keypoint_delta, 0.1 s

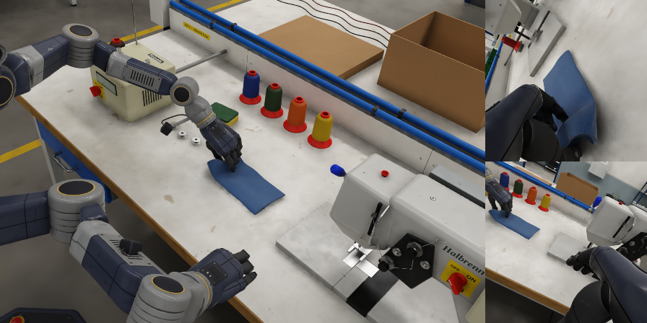R -15 704 474, -4 95 32, 70 -21 69, 96, tips 15 -12 123, 21 106 124, 4 106 125, -13 107 122, -28 104 102. L 5 877 975, 24 96 15, -68 6 73, 19, tips 15 -21 125, 15 -68 125, 6 -43 74, -10 -40 66, -21 -39 60. Camera 1745, 4 66 75, 100 -6 0

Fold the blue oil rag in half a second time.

R501500500 L503504498503499495494501505t500495500i500505500m499499500r500500500l500500501
